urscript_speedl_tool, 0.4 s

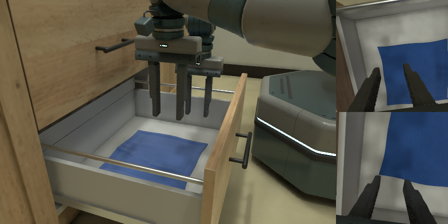R 88 328 722, 0 100 -1, -94 0 34, 45. L 0 245 536, 0 100 0, -94 0 35, 45. Camera 558, 0 42 91, 100 0 0

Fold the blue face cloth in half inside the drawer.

speedl(in_tool([0.000, -0.003, 0.028, 0.00, 0.00, 0.00]), a=5) # right
rq_move(160) # right
speedl(in_tool([-0.001, -0.006, 0.054, 0.00, 0.00, 0.00]), a=5) # left
rq_move(160) # left
